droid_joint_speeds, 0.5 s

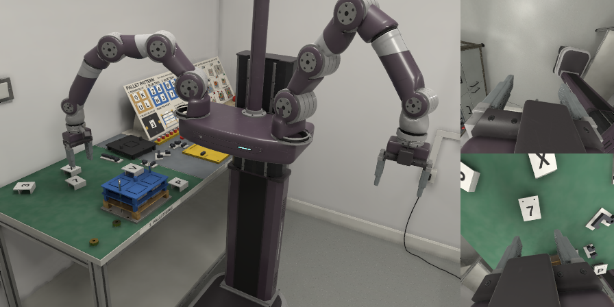R joints 65 39 42 67 0 32 32, 241 -581 123, 0 1 -100, -99 13 1, 68. L joints 72 23 -1 117 0 41 -72, 173 528 324, 0 0 -100, 0 -100 0, 94. Torso joints 845. Base. Camera 1167 547 817, -80 -42 -43, -48 88 4

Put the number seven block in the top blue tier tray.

[0.01, 0.56, -0.14, -0.41, -0.01, -0.02, 0.03, 0.28, 0.00, 0.00, 0.00, 0.00, 0.00, 0.00, 0.00, 0.00, 0.000, 0.000, 0.000, 0.000]
